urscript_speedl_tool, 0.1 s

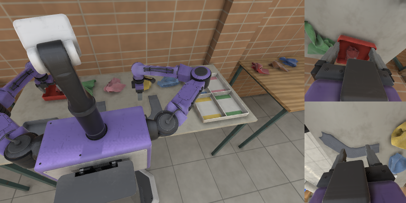R -64 693 650, 0 100 0, -15 0 99, 61. L -682 721 706, -6 99 13, -96 -3 -28, 94. Base. Camera 1667, 2 76 65, 100 -3 0

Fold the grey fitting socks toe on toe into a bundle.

speedl(in_tool([-0.033, 0.039, 0.035, 0.01, 0.00, -0.04]), a=5) # right
rq_move(105) # right
speedl(in_tool([0.106, -0.112, -0.010, 0.00, 0.10, -0.11]), a=5) # left
rq_move(19) # left
set_base([0.000, 0.000, 0.00])
